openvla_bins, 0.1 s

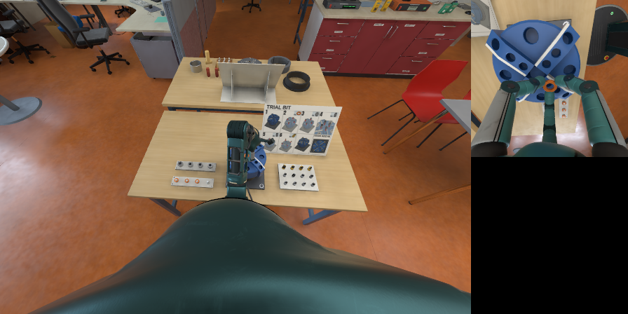R 53 -9 737, 0 53 85, -62 67 -42, 19, tips 0 -17 152, 17 10 152, -16 9 152. Camera 846, 0 -53 -85

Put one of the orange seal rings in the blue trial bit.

143 127 131 128 128 128 8 128 128 128 128 128 128 128 128 128
